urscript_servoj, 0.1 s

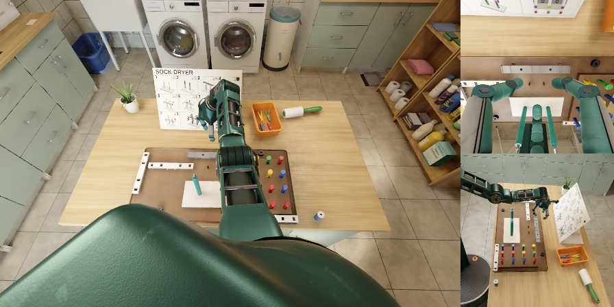R joints -48 51 46 33 -74 123, 434 479 1051, 0 0 -100, 22 -98 0, 57, tips 0 -37 153, 32 18 153, -32 18 153. Torso joints 837. Base. Head 43 57. Camera 81 49 1720, 40 38 -83, 69 -73 0
servoj([-0.8386, 0.8939, 0.7989, 0.5736, -1.2893, 2.1443])
rq_move(157)
set_thumb([0.000, -0.037, 0.153])
set_index([0.032, 0.018, 0.153])
set_middle([-0.032, 0.018, 0.153])
set_torso([0.837])
set_base([0.000, 0.000, 0.0000])
set_head([0.7590, 0.9877])

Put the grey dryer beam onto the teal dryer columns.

servoj([-0.8386, 0.8966, 0.8065, 0.5719, -1.2987, 2.1503])
rq_move(156)
set_index([0.032, 0.019, 0.153])
set_middle([-0.032, 0.019, 0.153])
set_torso([0.814])
set_base([0.000, 0.000, 0.0001])
set_head([0.7565, 0.9876])
